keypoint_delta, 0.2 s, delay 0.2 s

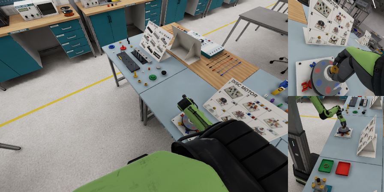R 353 734 301, 7 100 0, 97 -7 -22, 27, tips 14 25 124, 24 67 125, 6 66 125, -11 43 56. Base. Head -22 56. Camera 840, 0 83 56, 100 0 0

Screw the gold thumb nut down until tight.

R500500500487501503514499497t501494501i500508500m500507500r501497508 B500500500 E499500
